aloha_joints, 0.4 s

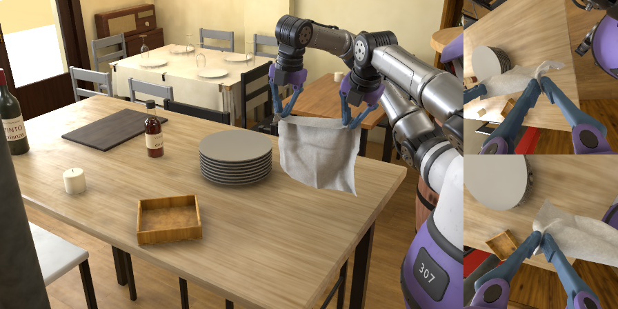R joints -18 128 49 96 123 -106 -12, 406 -370 268, 9 -9 -99, -70 70 -13, 2. L joints 142 -14 -88 69 -37 73 -49, 276 -235 281, 0 -40 -92, -70 65 -28, 2. Torso joints 282. Camera 738 739 711, -16 -88 -44, -98 19 -3
[2.477, -0.237, -1.543, 1.200, -0.647, 1.280, -0.857, 0.02, -0.322, 2.230, 0.859, 1.677, 2.142, -1.843, -0.213, 0.02, 0.282]

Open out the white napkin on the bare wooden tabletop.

[2.495, -0.248, -1.521, 1.154, -0.637, 1.301, -0.859, 0.01, -0.280, 2.258, 0.830, 1.638, 2.161, -1.865, -0.252, 0.02, 0.282]
